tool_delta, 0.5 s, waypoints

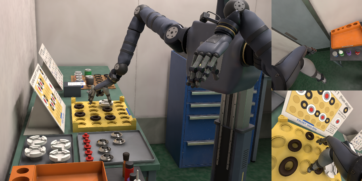R -171 612 1831, -1 100 0, -99 -1 14, 96, tips 15 -9 124, 24 102 126, 6 103 125, -10 41 64, -22 39 58. L 208 252 1000, 0 100 0, 76 0 65, 96, tips 15 12 123, 21 -106 124, 4 -106 125, -13 -107 122, -28 -104 102. Base. Camera 1524, 1 28 96, 100 -3 0

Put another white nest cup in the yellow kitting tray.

R694517500501500508499t500500500i500500500m500500500r500499502l501500501 L500501500 B500500500
